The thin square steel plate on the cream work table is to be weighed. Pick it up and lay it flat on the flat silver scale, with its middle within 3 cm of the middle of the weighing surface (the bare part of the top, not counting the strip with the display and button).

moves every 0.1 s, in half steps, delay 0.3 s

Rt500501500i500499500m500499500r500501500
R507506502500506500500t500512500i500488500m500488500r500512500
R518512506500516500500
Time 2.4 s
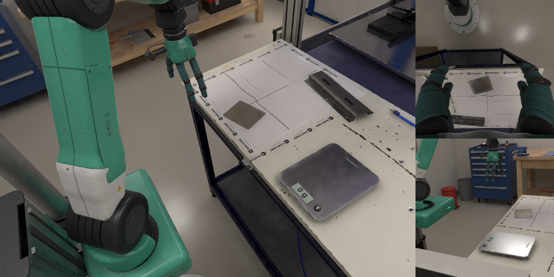C547 R467622418500600500451500587126t518426647i518574647m482574647r482426647e447530351

R531524511500526500500t500505501i500494502m500494502r500506502
R541532515500534500500t500515502i500477503m500477503r500523503
R546538518500538500500t500499499i500499499m500499499r500501499
R550540519500538500500t500499499i500502498m500502498r500498498
R552542518500538500500t500498499i500502498m500502498r500498498
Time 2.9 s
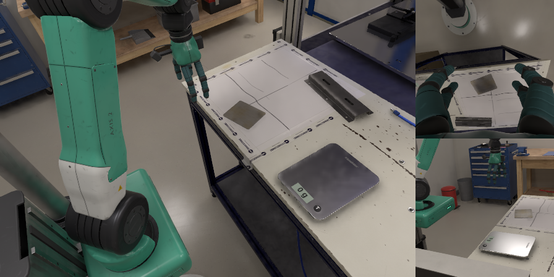C547 R472625419500600500463500593111t518436648i518563648m482563648r482437648e449531353

R552540518500538500500t500517501i500477500m500477500r500523500
R552540518501540498500t500500499i500502499m500502499r500498499
R552540520501540498500
R550540519500538500500i500516498m500516498r500484498
R551540516500538500500
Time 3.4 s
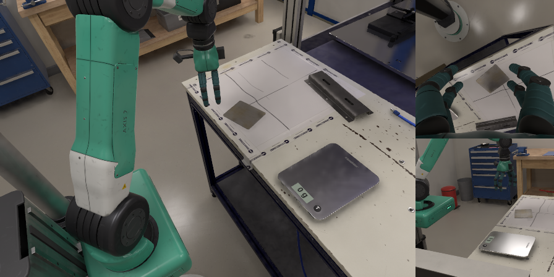C547 R485636424499600499497501600083t518448648i518547648m482547648r482453648e457538362

R549542515500538500500t500499500
R547544513502538500500
R543546514501538498500
R538548513500538498500
R528546512500538500500
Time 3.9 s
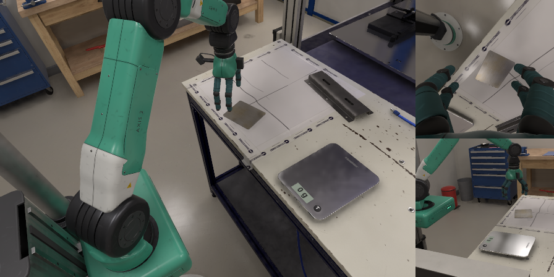C547 R498646429499600499532501595107t518438646i518561647m482561647r482439647e466546370

R518542508500538500500
R511534503502532500500
R505526503502524500500
R502516501500516500500
R500508500
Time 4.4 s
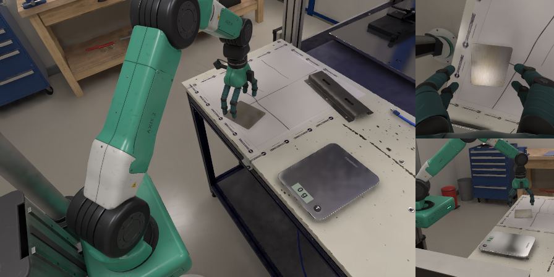C547 R506658432500600499562501578107t518438647i518561646m482561646r482439646e473555376

hold
hold
hold
R504524501
R508546500
R508550498
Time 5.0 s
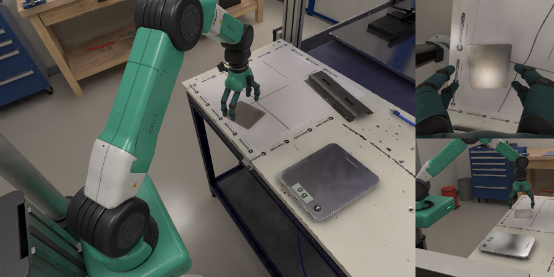C547 R506661432500600500569501572107t518438647i518561646m482561646r482439646e474557378

R503534497
R500516498
hold
hold
hold
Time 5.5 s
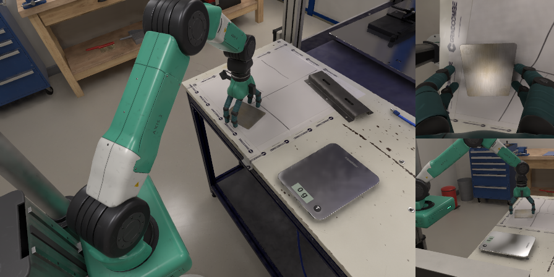C547 R507670432500600500569501572107t518438647i518561646m482561646r482439646e477561380

Rt500507500i500499500m500499500r500505500
hold
Rr500505500
R498502500r500505500
Rr500506500
Rt500496500r500506500
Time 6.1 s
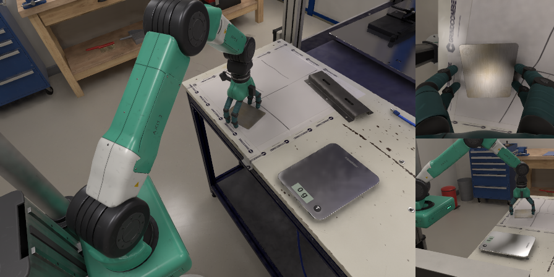C547 R507670432500600500569500572101t518445647i518561646m482561646r482443646e477561380

R500500500t500495500r500506500
Rr500506500
Rr500506500
Rr500506500
Rr500506500
Rr500505500
Rt500506500i500492501m500492501r500506500
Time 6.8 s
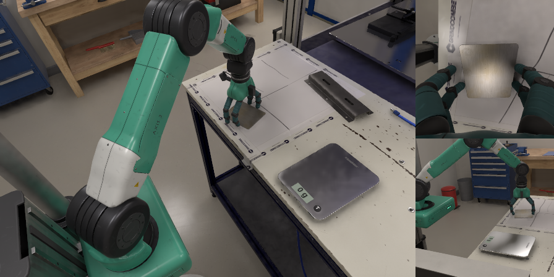C547 R507670432500600500569500572105t518441647i518562646m482562646r482453646e476562380

Rt500508501i500488502m500488502r500509500
Rt500508501i500488502m500488502r500509500
R500504500t500507500i500488501m500488501r500511499
Rt500506500i500489501m500489501r500511499
Rt500505500i500488501m500488501r500513499
Rt500504500i500487500m500487500r500515498
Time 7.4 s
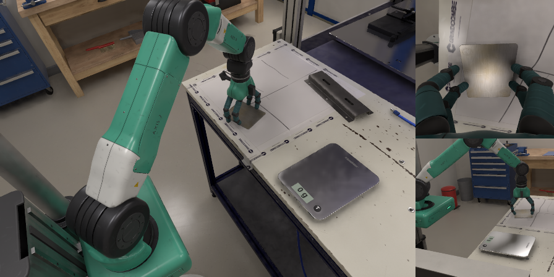C547 R507670432500600500569500572091t518448647i518555647m482555647r482459646e476561380

Rt500504500i500486500m500486500r500517498
Rt500504500i500484500m500484500r500518498
Rt500504500i500483500m500483500r500520497
Rt500504500i500481500m500481500r500522497
Rt500504500i500480500m500480500r500523496
